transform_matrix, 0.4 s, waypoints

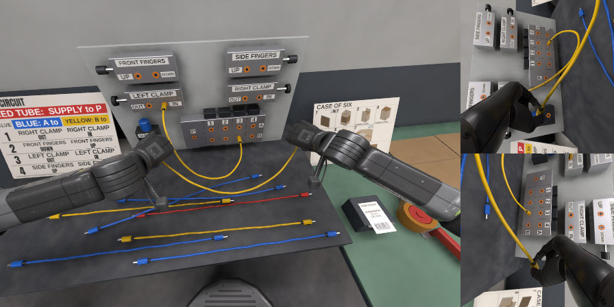R 527 -234 168, 60 -36 -71, 57 82 7, 2, tips 13 35 124, 17 58 126, 7 45 63, -10 43 56, -22 42 51. L 443 222 192, 50 49 -72, -76 64 -10, 3, tips 15 -34 124, 16 -59 125, 7 -45 62, -10 -43 56, -22 -42 51. Base. Head 0 48. Camera 71 0 619, 67 0 -74, 0 -100 0
right matrix: -0.559 0.569 0.603 0.527 0.449 0.819 -0.356 -0.234 -0.697 0.072 -0.713 0.168; gripper: 0.002; thumb: 0.013 0.035 0.124; index: 0.017 0.058 0.126; middle: 0.007 0.045 0.063; ring: -0.010 0.043 0.056; little: -0.022 0.042 0.051
left matrix: -0.412 -0.762 0.500 0.443 -0.595 0.641 0.485 0.222 -0.690 -0.098 -0.717 0.192; gripper: 0.003; thumb: 0.015 -0.034 0.124; index: 0.016 -0.059 0.125; middle: 0.007 -0.045 0.062; ring: -0.010 -0.043 0.056; little: -0.022 -0.042 0.051
base: 0.000 0.000 0.000
head: 0.000 0.838

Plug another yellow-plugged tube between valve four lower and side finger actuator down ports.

right matrix: -0.624 0.425 0.656 0.542 0.392 0.896 -0.208 -0.222 -0.676 0.127 -0.726 0.166; gripper: 0.000; thumb: 0.017 0.046 0.121; index: 0.018 0.046 0.121; ring: -0.011 0.043 0.056; little: -0.021 0.041 0.051
left matrix: -0.468 -0.644 0.605 0.447 -0.608 0.731 0.308 0.136 -0.641 -0.224 -0.734 0.250; gripper: 0.000; thumb: 0.016 -0.046 0.120; index: 0.018 -0.048 0.121; middle: 0.007 -0.046 0.062; ring: -0.010 -0.043 0.055; little: -0.022 -0.041 0.051
